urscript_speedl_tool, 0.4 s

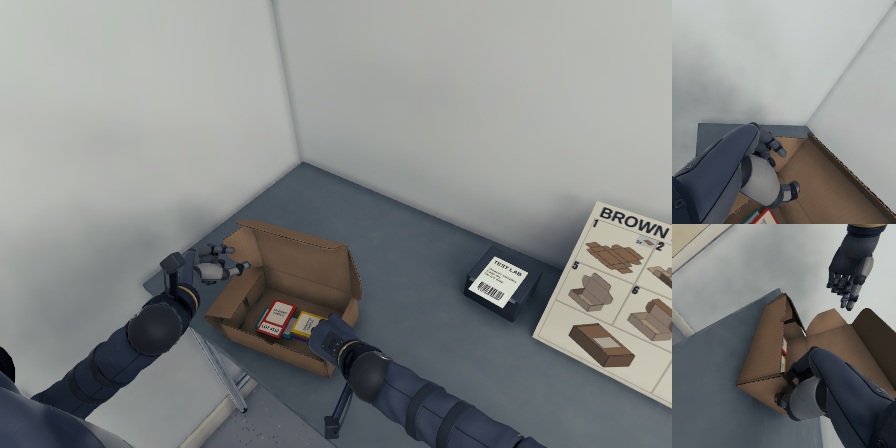R -66 750 429, 11 86 49, -82 -20 54, 0, tips 14 39 124, 16 56 125, 6 44 64, -10 41 57, -21 40 52. L -244 590 534, 67 44 59, 66 0 -75, 24, tips 15 -20 124, 15 -74 125, 6 -43 74, -10 -40 66, -21 -39 60. Base. Camera 1655, -6 69 72, 100 9 0

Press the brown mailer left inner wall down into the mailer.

speedl(in_tool([-0.071, -0.117, 0.012, -0.03, 0.01, -0.03]), a=5) # right
rq_move(255) # right
set_thumb([0.000, 0.000, 0.000]) # right
set_index([0.000, 0.000, 0.000]) # right
set_middle([0.000, 0.003, -0.002]) # right
set_ring([0.001, 0.002, -0.001]) # right
set_little([-0.001, 0.002, -0.002]) # right
speedl(in_tool([0.000, 0.000, 0.000, 0.00, 0.00, 0.00]), a=5) # left
rq_move(191) # left
set_thumb([0.000, 0.000, 0.000]) # left
set_index([0.000, 0.000, 0.000]) # left
set_middle([0.000, 0.000, 0.000]) # left
set_ring([0.000, 0.000, 0.000]) # left
set_little([0.000, 0.000, 0.000]) # left
set_base([0.000, 0.000, 0.000])
